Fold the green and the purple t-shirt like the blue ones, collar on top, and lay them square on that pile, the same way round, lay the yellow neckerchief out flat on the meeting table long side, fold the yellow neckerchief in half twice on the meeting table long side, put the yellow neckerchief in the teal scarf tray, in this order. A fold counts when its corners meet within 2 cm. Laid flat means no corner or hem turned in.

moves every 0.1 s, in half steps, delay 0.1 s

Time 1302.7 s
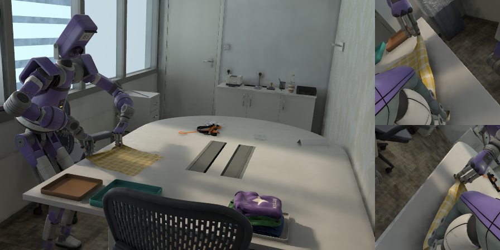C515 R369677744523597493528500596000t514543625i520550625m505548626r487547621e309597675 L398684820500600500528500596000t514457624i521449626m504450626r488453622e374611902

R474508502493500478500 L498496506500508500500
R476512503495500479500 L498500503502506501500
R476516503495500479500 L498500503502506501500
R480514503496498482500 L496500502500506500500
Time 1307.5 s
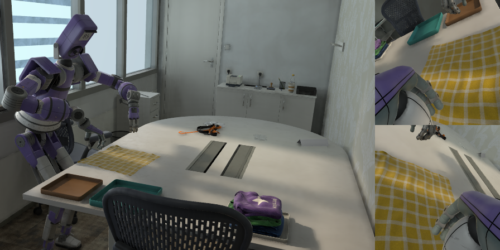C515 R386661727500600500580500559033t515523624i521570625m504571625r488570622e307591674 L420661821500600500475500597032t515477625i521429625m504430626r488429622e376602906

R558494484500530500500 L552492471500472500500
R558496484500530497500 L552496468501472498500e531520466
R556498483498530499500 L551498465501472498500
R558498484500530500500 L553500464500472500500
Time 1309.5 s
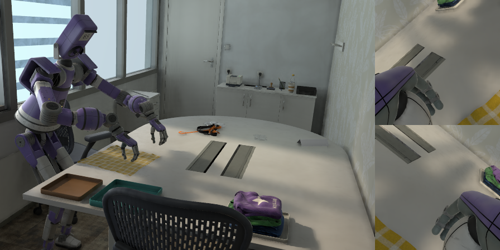C515 R433669717500600500598500480033t515523624i521570625m504571625r488570622e342609689 L463669790500600500415500553032t515477625i521429625m504430626r488429622e397621863

R504526498499504492500 L504526498497496493500
R505540496498506489500 L505540493494494491500
R505544496498506486500 L507546493494494488500
R504542498498506486500 L503542495492494487500
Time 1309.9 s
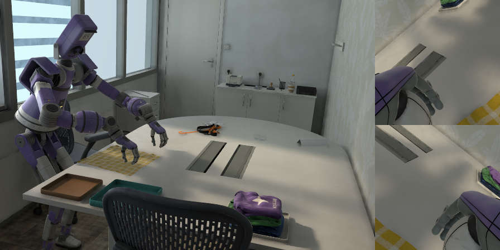C515 R434675716505600499597495477033t515523624i521570625m504571625r488571622e341612690 L464674789504600498414505550032t515477625i521429625m504430626r488429622e395624863

R503538500496506488500 L500538497494494488500
R501532498497504493500 L500532500496496492500
R502528501 L499530502
R500526503 L499524502
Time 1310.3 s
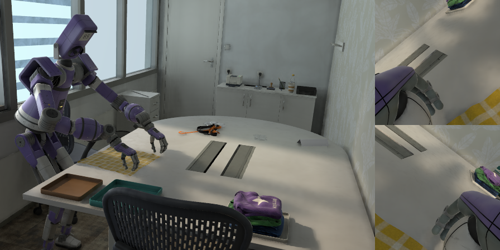C515 R435682716513599497596487473033t515523624i521570625m504571625r488571622e339618692 L464682788512599494413513547032t515477625i521429625m504430626r488429622e391629862

R499522502e504506505 L499522502
R500514500e503502502 L500514500
R500508500e502502504 L501510498
R502504501e500502503
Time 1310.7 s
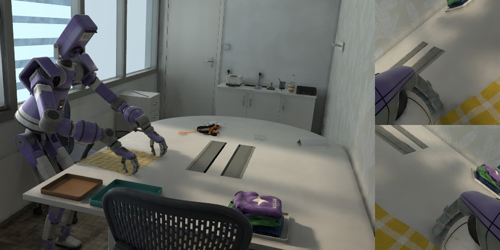C515 R435687716513599497595487473033t515523624i521570625m504571625r488571622e340620694 L464687788512599493413514546032t515477625i521429625m504430626r488429622e390631861

Re500502500
hold
hold
R500502500 L502502501
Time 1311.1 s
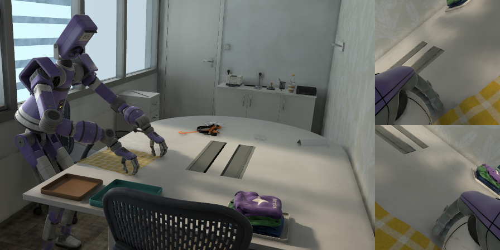C515 R435688716513599497595487473032t515523624i521570625m504571625r488571622e340620694 L464688788512599493413514546032t515477625i521429625m504430626r488429622e390631860

R503504500t500500501
R510506500 L509504501500498500500
R520506499498498499500 L515504503
R529506501 L521506505
R535508503500498500500 L525506506500498500500
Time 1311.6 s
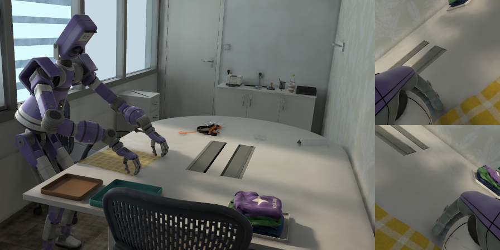C515 R438688716513599496596486474032t515524625i521570625m504571625r488571622e342620695 L467688789512599493412514546032t515476624i521429625m504430626r488429622e391630859

R538508505500496500500 L527504507
R537508504t501499500 L524504507500498500500t499501500
R535508503500496500500 L524504507500496500500
R535508503 L524504507e513488489
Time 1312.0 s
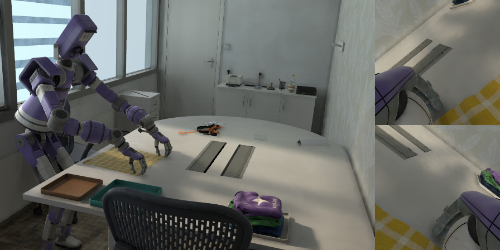C515 R446688717513599497596487476032t514524625i521570625m504571625r488571622e348620699 L472688790512599494411514544032t515476624i521429625m504430626r488429622e393629857

R536506501498496499500 L527504507
R534506500t502499500 L527504507500498500500t499501500
R533506501498498499500 L525504506
R535506503501496498500e531492525 L527504507501498498500
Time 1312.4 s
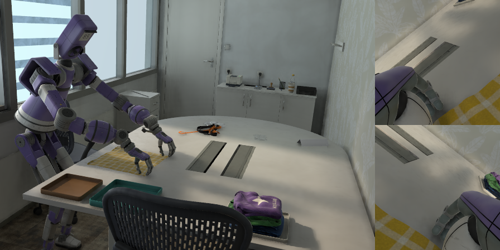C515 R454688718513599497597487479032t515523624i521570625m504571625r488571622e354619704 L477688792512599494411513543032t515477624i521429625m504430626r488429622e395626854

R537506504e532490528 L527504507501498498500
R534504504498498499500 L524504507500496500500t500501500
R534506504498496499500t500499500 L526506508
R534506504 L524506507
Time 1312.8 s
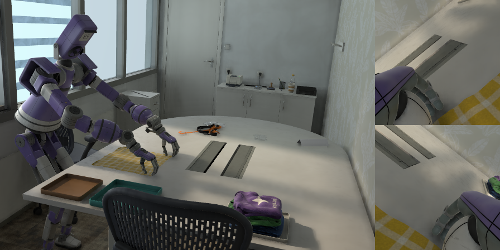C515 R460688719513599498597486481032t516523624i521570625m504571625r488571622e361617710 L482688793512599494410513541032t515477624i521429625m504430626r488429622e398624850

R528506502500498500500 L520504507500498500500
R522506501500498500500 L515504506
R513504499t500500501 L509504501
hold
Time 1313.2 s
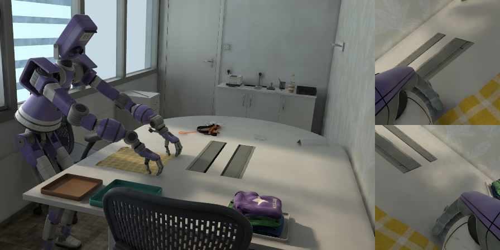C515 R466688719513599498598487483033t515523624i521570625m504571625r488571622e367616717 L487688794512599494409513540032t515477624i521429625m504430626r488429622e399622847

Lt500501501
hold
R500504500 L500502500t500500501
R498488499500500507500 L499488502504498505500
R497470498501500513500 L499470502505496511500
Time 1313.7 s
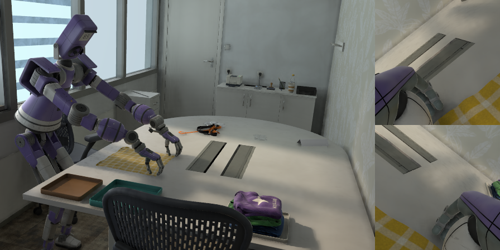C515 R466688719513599498598487483032t515523625i521570625m504571625r488571622e367616717 L487688794511599495409513540032t515477625i521429625m504430626r488429622e400622846

R497456498502500514500 L500456500505496513500
R494460498502500514500t500500499 L497460500505496513500t500500499
R497476498502500511500 L500474500503498510500
R500492500
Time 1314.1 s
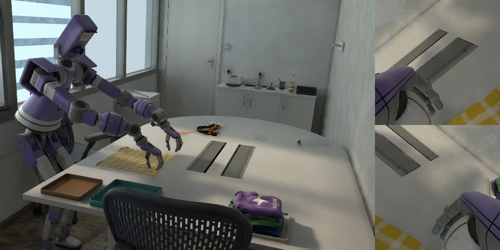C515 R465679719503600500598497483033t515523624i521570625m504571625r488571622e369611714 L486679795502600499407503537032t515477625i521429625m504430626r488429622e402618847

L501500498
hold
hold
hold
hold
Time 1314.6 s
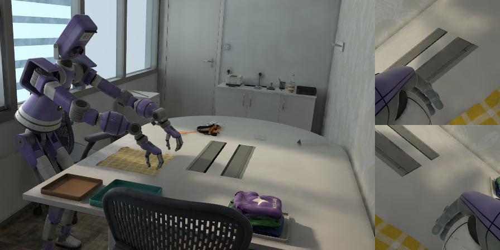C515 R465679719501600500598499483033t515523624i521570625m504571625r488571622e369610715 L486679795501600499407502537033t515477624i521429625m504430626r488429622e403617846

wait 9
R500506500 L500506503
R501514498 L502514504502498501500
R501524498500500503500 L502524504
R504528498 L502526504500498503500
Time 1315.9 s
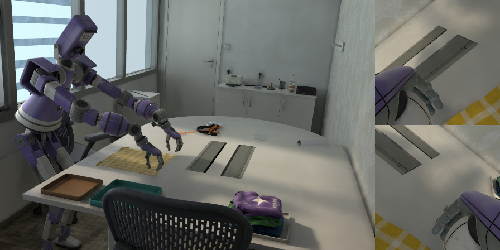C515 R465681719501600500598499483033t515523624i521570625m504571625r488571622e369610716 L487681795501600500407501537033t515477624i521429625m504430626r488429622e402617845

R504528498500502503500 L504530505
R504526498 L505526503502500501500
R504524498500502503500 L502522504502498501500
R503518500 L502516504500498503500
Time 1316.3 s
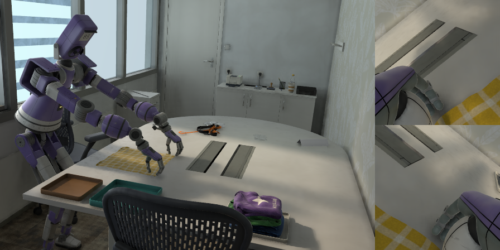C515 R466687718499600501598501482033t515523624i521570625m504571625r488571622e373612723 L487687796499600500407499536033t515477624i521429625m504430626r488429622e402617840

R502510501
hold
L499502502
hold
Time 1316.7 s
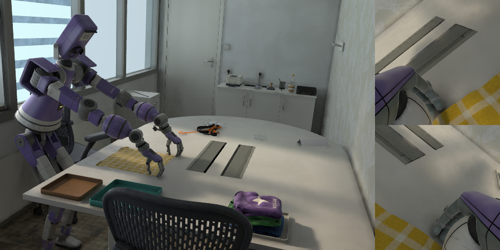C515 R466689718499600501598502481033t515523624i521570625m504570625r488571622e375612729 L487689797498600500407498535033t515477624i521430625m504430625r488429622e403616837

hold
Rt500502500i500498500m500498500r500496500 Lt500498500i500503500m500503500r500503500
Rt500504500i500496500m500495500r500494500 Lt500496500i500505500m500505500r500505500
Rr500494500 Lt500496500i500505500m500505500r500505500
R498502499t500504500i500496500m500495500r500494499 Lt500496500i500505500m500505500r500505500
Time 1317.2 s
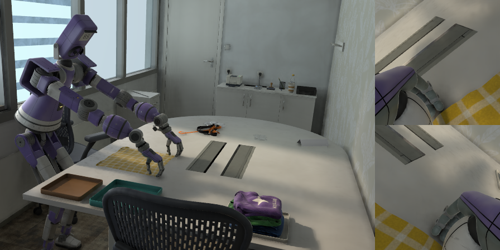C515 R466689718499600501598501481031t515524624i521569625m504569625r488568622e375612729 L487689797498600500407498535030t515476624i521431625m504431625r488430622e402616837

Rt500503500i500496500m500495500r500494499 Lt500496500i500505500m500505500r500505500
Rt500503500i500496500m500495500r500494500 Lt500496500i500505500m500505500r500505500
Rt499503500i500495500m500495500 Lt500496500i500505500m500506500r500505500
Rt499504500i500495500m500495500r500495500 Lt500496500i500506500m500506500r500505500
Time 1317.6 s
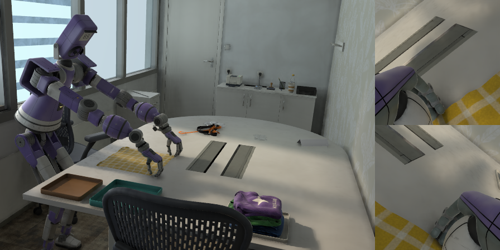C515 R466689718499600501598502481020t516528624i521564625m504562625r488559621e375612729 L487689797498600500407498535017t515471624i521438626m504439626r488438622e402616837

Rt500504500i500495500m500495500r500495500 Lt500496500i500506500m500506500r500506500
Rt500504500i500495500m500495500r500495500 Lt500496500i500506500m500506500r500506500
Rt500504500i500495500m500495500r500495500 Lt500496500i500506499m500506499r500506500
Rt500504500i500494500m500495500r500495500 Lt500496500i500507499m500506499r500506500
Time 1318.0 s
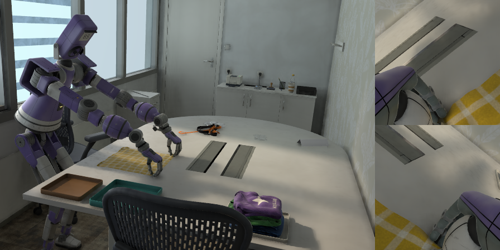C515 R466689718499600501598502481009t515533624i521558626m504555625r488553622e375612729 L487689797498600500406498535005t515466624i521444626m504446626r488445622e402616837

Rt500504500i500494500m500495500r500495500 Lt500495500i500506499m500505500r500506500
Rt500505500i500494499m500495500 Lt500494500i499506499
Rt500505500i500494499m501496500 Lt500493500
Rt500505500i500495499 Lt500495499i500502499m501502499
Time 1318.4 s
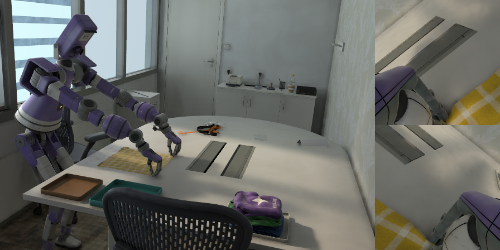C515 R466689718498600501598502481000t515537624i521552626m503549626r488547622e375612729 L487689797498600501407498535000t515464625i521450626m503452626r488452622e402616837

Rt500507500 Lt501486495i499507497m501505498
Rt500509497i499494498m500496498 Lt502475490i499513495m501508496
Rt501520492i498488495m500493496 Lt504468485i498515492m501509494
Rt503530486i497482492m501490494
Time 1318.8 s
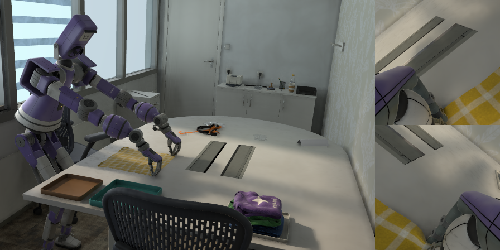C515 R466689718498600501598502481000t515538626i522551626m504549627r488547622e375612729 L487689797498600501407498535000t514461625i519454624m504453626r488453622e402616837

Rt504532485i497481491m501490494
Lt504471486m500510495
hold
Li497516493
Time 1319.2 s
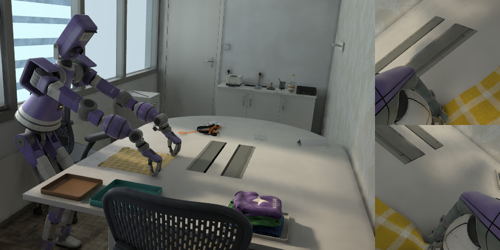C515 R466689718498600501598502481000t515540625i523550626m503548625r488547622e375612729 L487689797498600501406498535000t515459624i521453624m506452626r488453622e402616837

hold
L501502498
R500494500498500499500 L498496499
R497488500500500497500 L496488499500500497500
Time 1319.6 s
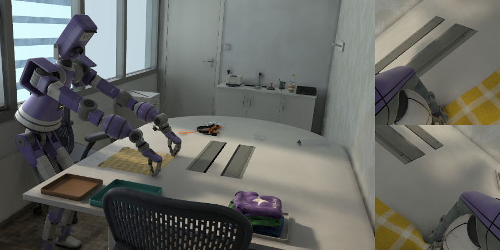C515 R466689718498600501598502481000t515540625i523550626m502547625r488547622e375612729 L487689797498600501407498535000t515459624i522454624m508453626r488453622e403616837

R494480501500500497500t504529486 L496476499499500494500
R492472504500500497500e481490450 L491472499498500496500
R492468504499500494500 L490470500498500496500
R492472501501500496500 L492470501
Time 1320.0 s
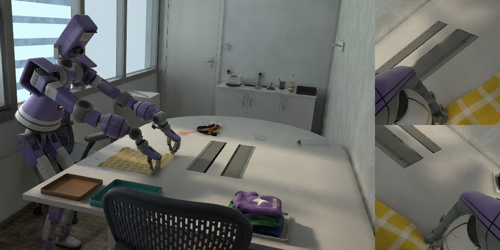C515 R465685718500600500598500481000t515541624i523550626m502547625r488547622e371611719 L486684797501600500406501535000t515459624i522454624m508453626r488453622e402618844

R492476501501500496500 L493476503500500497500e500496527
R494480501 L494482501e501494523
R496490502
L500498500
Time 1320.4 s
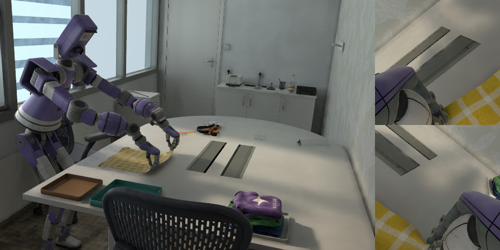C515 R464679719504600499598496481000t515541624i523550626m502547625r488547622e367610712 L485679797503600499406503535000t515459624i522454624m508453626r488453622e402618851

R500500500
hold
hold
hold
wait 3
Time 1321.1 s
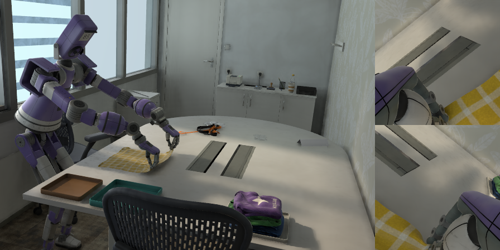C515 R464679719503600499598497481000t515541624i523550626m502547625r488547622e367610711 L485679797503600499406503535000t515459624i522454624m508453626r488453622e402618851

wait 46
R499498502 L497498500498500499500
R490488503500500497500 L490488503498502496500
R478476504499498492500 L481478506497502493500
R465466505498498489500 L470464508497502490500
R454460509499498487500 L460458508495502489500
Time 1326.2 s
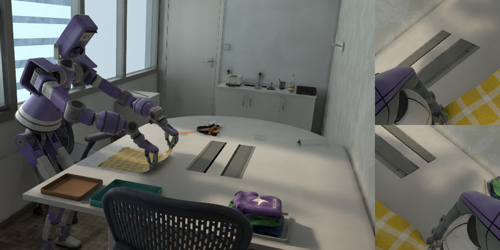C515 R462677719505600499598495481000t515541624i523550626m502547625r488547622e364609707 L483677797505600498407505536000t515459624i522454624m508453626r488453622e400619856

R448462512498498486500 L455460512493502485500
R446464513497496483500e444496451 L450462516493504483500
R444466514498496482500 L444466517493504483500
R442468516498496482500 L445470515493504483500t501496499i499499500m496498499r500496500
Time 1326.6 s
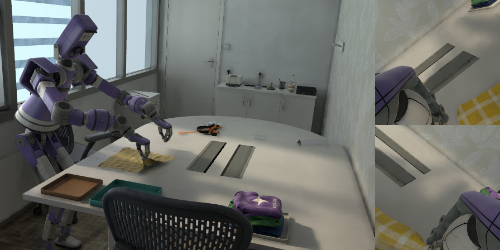C515 R451667722518598497597482484000t515541624i523550626m502547625r488547622e352609695 L473667800517598493409518537000t515459624i522454624m508453626r488453622e394621870

R452476515499496484500 L452480513495504487500
R465482512498496489500 L463484511495502489500t501495499
R481492506499498494500 L481492506496502495500t503479491i498511495m500505497
Lt503478490i498512494
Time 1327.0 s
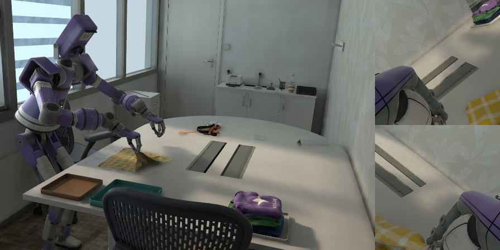C515 R441661725530595496594470487000t515541624i523550626m502547625r488547622e341610689 L463661803528595488413530538000t514458624i522450625m504450625r488449622e387623881

Lt504480491i498512495
L500500500t504479490i498513494m501506496
Lt505479490i499514493
Li500515493
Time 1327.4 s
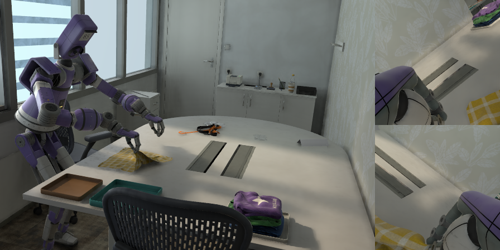C515 R440661725531595496594469487000t515540624i523550626m502547625r488547622e340610688 L462661803528595487413531538000t513455623i520449625m504450625r488449622e386623882

Lt505476488i498516493m501508496 B493500500
Lt504479489i495511495 B479500501
B463500501
Lt505481490i499513494 B454500502
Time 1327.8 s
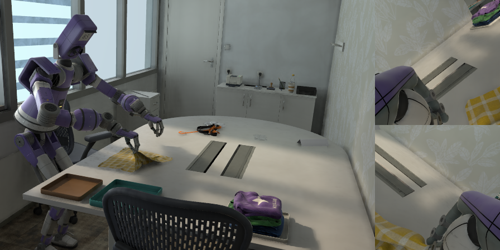C515 R439662726530595496594470487000t515541624i523550626m502547625r488547622e337610689 L461662803528595487413530539000t514451622i522453624m505449625r488449622e382622883

Lm500511494 B453500502
Lm500511494 B460499501
Lt508482491i501511494 B475499501
Lt508483492i501511495m501510495
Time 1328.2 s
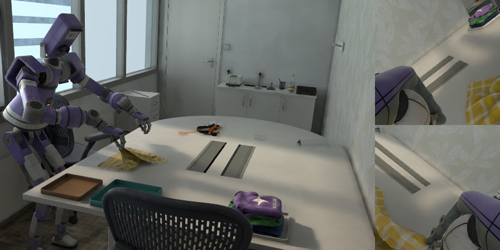C515 R418661733531595496594469488000t515541624i523550626m502547625r488547622e318610695 L439661810528595487413531538000t510451621i518453624m504447627r488449622e363622889

Lt506482491i499511495m501510495
Lt504482490i495507496m501510495
Lt504482491i496509495
Li500511494
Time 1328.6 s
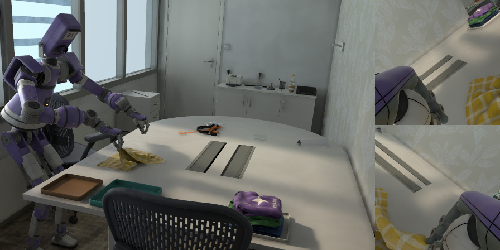C515 R417661733530595496594469488000t515541624i523550626m502547625r488547622e317610695 L438661811528595488413531538000t511450621i520454624m504447626r488449622e361622889

Lt508481491m500512494
hold
hold
Lt507483491i500509495m501511494
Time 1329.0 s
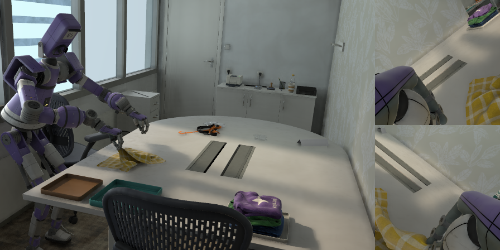C515 R416661733531595496594469488000t515541624i523550626m502547625r488547622e317610695 L438661811528595487413531538000t511450621i520455623m503446627r488449622e361622889

Lt507484492i500509496
Lt507483491i500510495
Lm503510495
Lt507485492i499509495
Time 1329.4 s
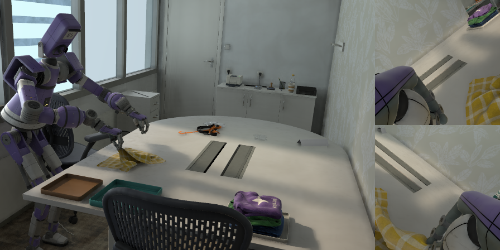C515 R416661733531595496594469488000t515541624i523550626m502547625r488547622e316610695 L438661811528595487413531538000t511450621i520455623m502447626r488449622e361622889

Lt507482491i500510495m502511495
hold
hold
hold
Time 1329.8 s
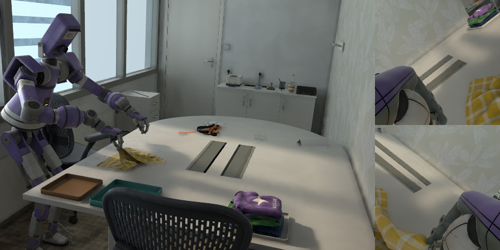C515 R416661733531595496594469488000t515541624i523550626m502547625r488547622e316610695 L438661811528595487413531538000t510450621i519455623m503446627r488449622e361622889

Lt508483492i501509496
hold
Lt508484492i501508496m502511494
Lt508486493
Lt509485493
Lt509482491i501510496m502512494
hold
Li500509495
Lt504496498i498501499m502507496
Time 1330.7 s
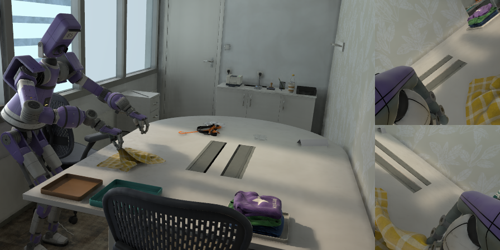C515 R416661733531595496594469488000t515541624i523550626m502547625r488547622e316610695 L438661811528595487413531538000t511450621i521456623m502446627r488449622e361622889

Lt504496499m502507497
Lt507482491i499509495m502512494
B504500500
Lt506483491i499508496m502511494 B515500500
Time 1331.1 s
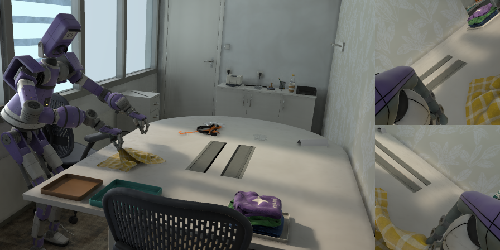C515 R416661733531595496594469488000t515541624i523550626m502547625r488547622e316610695 L438661811528595487413531538000t511450621i521457623m503446627r488449622e361622889

Lt506485492i498506497 B530500499
Lt506484491i499507496 B543500499
Lt509483491i501508496m502513493 B550500499
B547499499
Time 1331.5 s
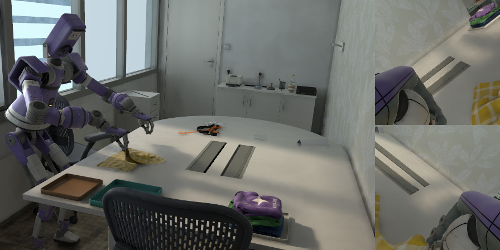C515 R427661730531595496594469488000t515541624i523550626m502547625r488547622e327610692 L448661808528595487413531538000t510449620i519458622m503445627r488449622e372622886

Li499506497 B537499499
Li499507496 B521500499
hold
hold
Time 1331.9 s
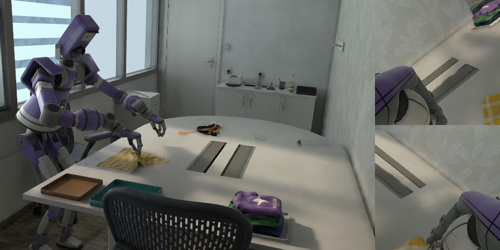C515 R444662724530595496594470488000t515541624i523550626m502547625r488547622e343610687 L466662802528595488413530538000t510448620i519458622m505444627r488449622e388622881

hold
hold
hold
hold
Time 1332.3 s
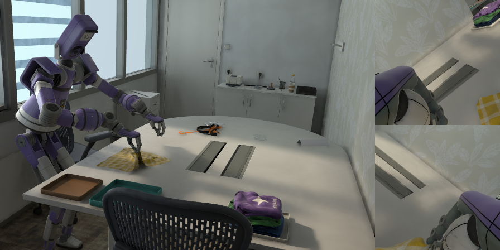C515 R442661725531595496594469488000t515541624i523550626m502547625r488547622e342610688 L464661802528595487413531538000t511448620i520458622m505444627r488449622e388622882

hold
hold
hold
L502500497502506501500
